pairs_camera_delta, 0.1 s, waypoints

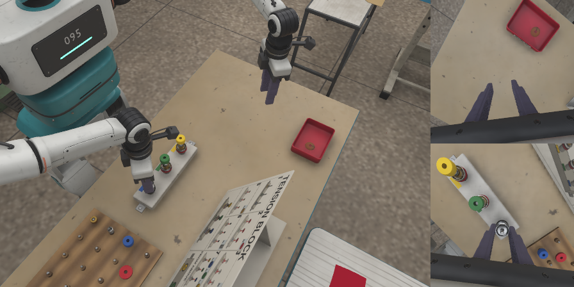R -185 108 944, -4 57 82, 22 81 -55, 31. L 161 -153 1062, -3 56 83, 21 81 -54, 44. Base. Camera 915, 3 -56 -83

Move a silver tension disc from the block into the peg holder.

R: position x=+1 y=-12 z=-19 rotation rx=+0.1 ry=-0.1 rz=-0.4 grip=-6 | L: position x=+0 y=+0 z=+0 | base forward=-1 left=+0 turn_left=+0.0
